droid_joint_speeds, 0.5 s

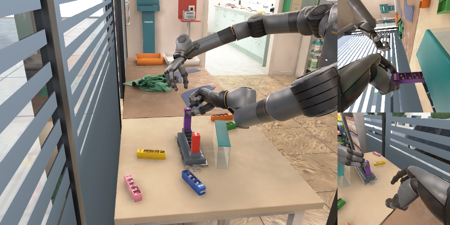R joints 52 70 -73 56 -31 62 125, 605 -338 152, -27 39 -88, 82 57 1, 28, tips 17 16 123, 26 76 125, 6 44 75, -13 40 67. L joints 67 30 -101 91 -32 -46 62, 587 -127 131, 87 1 -50, -16 95 -26, 8, tips 16 -28 123, 25 -60 125, 6 -45 63, -14 -43 56. Torso joints 696. Base. Camera 693 850 552, -3 -91 -40, -100 3 1

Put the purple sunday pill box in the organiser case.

[0.00, 0.00, 0.00, 0.00, 0.00, 0.00, 0.00, 0.71, 0.000, 0.000, 0.000, 0.000, 0.000, 0.000, 0.000, 0.000, 0.000, 0.000, 0.000, 0.000, -0.05, -0.03, 0.00, -0.07, -0.06, 0.02, 0.04, 1.00, 0.000, 0.000, 0.000, 0.000, 0.000, 0.000, 0.000, 0.000, 0.000, 0.000, 0.000, 0.000, 0.000, 0.000, 0.000, 0.000]
